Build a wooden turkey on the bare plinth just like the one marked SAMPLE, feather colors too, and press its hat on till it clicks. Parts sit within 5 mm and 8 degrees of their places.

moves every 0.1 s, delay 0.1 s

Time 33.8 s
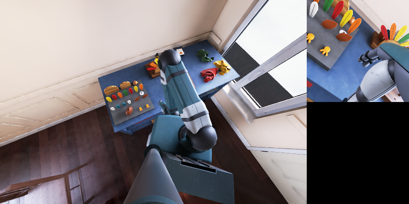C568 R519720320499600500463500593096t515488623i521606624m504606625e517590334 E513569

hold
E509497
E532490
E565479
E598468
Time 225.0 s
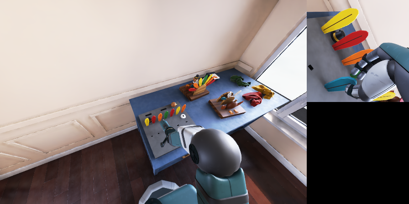C550 R523691344522592533453480586022t515528624i522565625m504565625e533566271 E570550

hold
hold
hold
R500500499t500505500i499495500m500496500
hold
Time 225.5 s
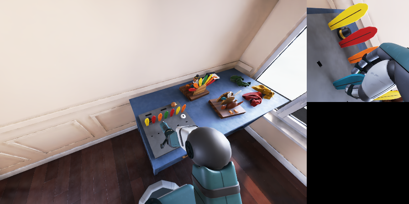C550 R523694344522592533453480586021t515529624i521564625m504565625e533568272 E570550

Ri500495500m500496500
Rt500504500i500494500m500495500
Ri500495500
Rt500503500i500494500m500495500
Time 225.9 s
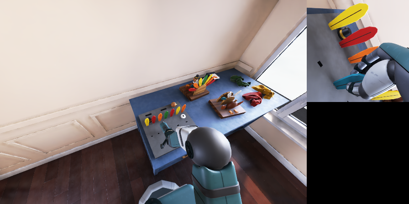C550 R523694344522592533453480586009t516534624i521557626m504559625e533568272 E570550

Rt500503500i500494500m500495500
Rt500504500i500495499m500495500
Rt499500500i500498499m500495500
Rt500502500i500496499m501500500
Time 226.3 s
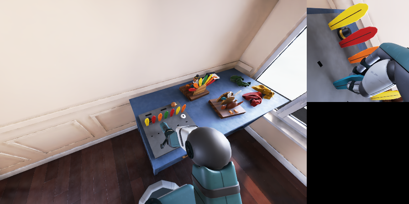C550 R523694344522592533453480586003t515535625i521553626m504554625e533568272 E570550

Rt500506498i500494498m500500499
Rt501511496i499492497m500499498
R500496500t501511496i499492497m500497498
R500490500i499491497
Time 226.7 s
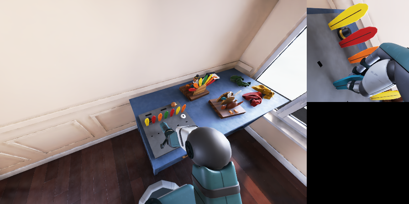C550 R523694344522592533453480586002t515536624i521553626m504554625e533567272 E570550

R500484500
R500482500
R496476500500501503500
R488466498500504508500
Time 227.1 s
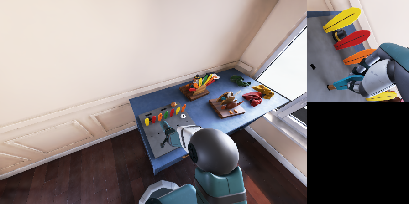C550 R523687344522592533453480586002t515536624i522552626m504554625e534561267 E570550

R482460497499506512500
R480460495498508514500
R479464495498508516500
R478466497498509516500
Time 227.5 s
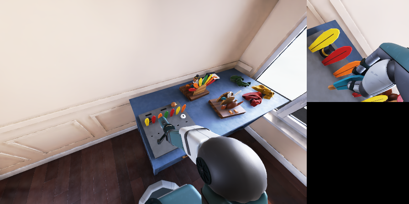C550 R515670343508595531466474590002t515536624i522552626m504554625e533551256 E570550

R477468497498508517500
R478469495498508516500
R478468494498508516500
R477465494497508517500
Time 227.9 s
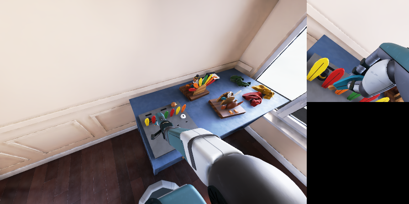C550 R505656341488595528484470594002t515536624i522552626m504554625e532544247 E570550

R475463495497507516500t502511497
R472461495497505514500
R477470496498503510500
R488485497
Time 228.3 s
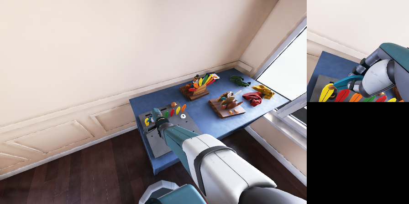C550 R494640339470592526500473596002t515536624i522552626m504554625e532539237 E570550

hold
hold
hold
R499500500500500500500
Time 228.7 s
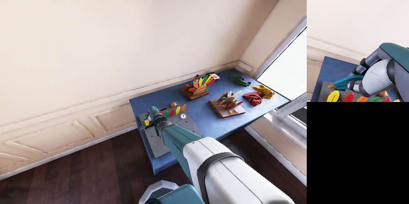C550 R492638338468591526501473596002t515536624i522552626m504554625e532539236 E570550

hold
B502500500
B506500500
Rt503511496m500497499 B510500501
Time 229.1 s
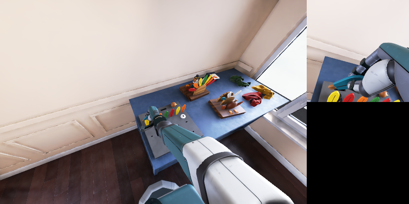C550 R492638339468591526501473596002t515536624i522552626m504554625e532539237 E570550

B515500501
B519500501
B523500501
B527500502
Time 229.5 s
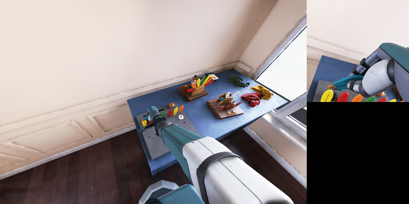C550 R492638339468591526501473596002t516536624i522552626m504554625e532539237 E570550

B531500502
B535500502
B539500502
B542500503
